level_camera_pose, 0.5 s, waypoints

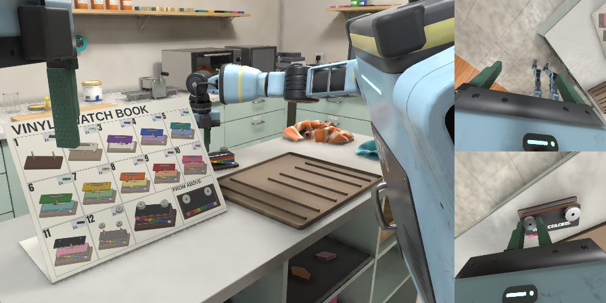R -82 371 1186, -1 100 0, 90 1 44, 24. L -165 100 306, -1 100 0, 19 0 98, 110. Base. Camera 434, 0 30 95, 100 0 0
R479593547499600500590501544024 L459525326499600500519500598110 B500500500

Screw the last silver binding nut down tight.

R480595547500600500579500439000 L459525327
